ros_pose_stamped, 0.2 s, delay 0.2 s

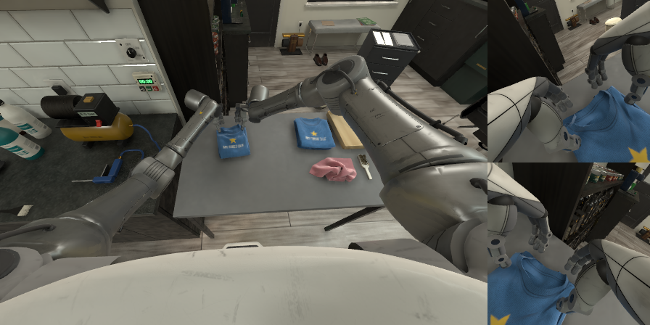R 777 -17 52, -17 19 -97, 96 25 -12, 56, tips 13 15 134, 25 87 136, 7 87 136, -12 87 131. L 765 87 52, -17 -22 -96, -99 7 15, 55, tips 13 -15 134, 25 -87 135, 7 -87 136, -11 -87 132. Base. Camera 127 -4 680, 54 -3 -84, -5 -100 0
right_pose: {position: {x: 0.7771, y: -0.0170, z: 0.0517}, orientation: {x: -0.613, y: -0.779, z: -0.022, w: 0.125}}
right_gripper: {position: 0.0560}
right_thumb: {thumb_x: 0.0126, thumb_y: 0.0146, thumb_z: 0.1345}
right_index: {index_x: 0.0252, index_y: 0.0868, index_z: 0.1357}
right_middle: {middle_x: 0.0066, middle_y: 0.0868, middle_z: 0.1355}
right_ring: {ring_x: -0.0116, ring_y: 0.0874, ring_z: 0.1311}
left_pose: {position: {x: 0.7655, y: 0.0873, z: 0.0520}, orientation: {x: 0.682, y: -0.718, z: 0.022, w: 0.136}}
left_gripper: {position: 0.0554}
left_thumb: {thumb_x: 0.0128, thumb_y: -0.0152, thumb_z: 0.1342}
left_index: {index_x: 0.0249, index_y: -0.0868, index_z: 0.1352}
left_middle: {middle_x: 0.0066, middle_y: -0.0869, middle_z: 0.1356}
left_ring: {ring_x: -0.0114, ring_y: -0.0872, ring_z: 0.1315}
base: {forward: 0.0000, left: 0.0000, turn_left: 0.000}

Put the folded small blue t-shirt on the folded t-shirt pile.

right_pose: {position: {x: 0.7787, y: -0.0161, z: 0.0286}, orientation: {x: -0.614, y: -0.779, z: -0.022, w: 0.125}}
right_gripper: {position: 0.0561}
right_thumb: {thumb_x: 0.0122, thumb_y: 0.0145, thumb_z: 0.1344}
right_index: {index_x: 0.0252, index_y: 0.0870, index_z: 0.1357}
right_middle: {middle_x: 0.0065, middle_y: 0.0863, middle_z: 0.1355}
right_ring: {ring_x: -0.0116, ring_y: 0.0876, ring_z: 0.1311}
left_pose: {position: {x: 0.7648, y: 0.0875, z: 0.0306}, orientation: {x: 0.682, y: -0.718, z: 0.022, w: 0.136}}
left_thumb: {thumb_x: 0.0131, thumb_y: -0.0154, thumb_z: 0.1341}
left_ring: {ring_x: -0.0114, ring_y: -0.0874, ring_z: 0.1315}
base: {forward: -0.0002, left: 0.0000, turn_left: 0.000}
